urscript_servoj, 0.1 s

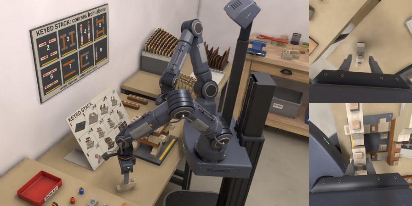R joints -20 20 21 129 -29 49 -3, 280 -57 193, 0 1 -100, 91 -41 0, 29. L joints 20 38 11 102 -40 44 37, 463 287 83, 0 0 -100, 31 -95 0, 52. Torso joints 535. Base. Camera 370 1317 1105, -2 -86 -52, -100 -2 6
servoj([-0.3455, 0.3528, 0.3645, 2.2453, -0.5142, 0.8631, -0.0450]) # right
rq_move(188) # right
servoj([0.3426, 0.6647, 0.1968, 1.7791, -0.6991, 0.7660, 0.6494]) # left
rq_move(134) # left
set_torso([0.535])
set_base([0.000, 0.000, 0.0000])

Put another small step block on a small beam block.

servoj([-0.3470, 0.3593, 0.3605, 2.2491, -0.5215, 0.8533, -0.0388]) # right
rq_move(255) # right
set_base([0.000, 0.000, 0.0005])
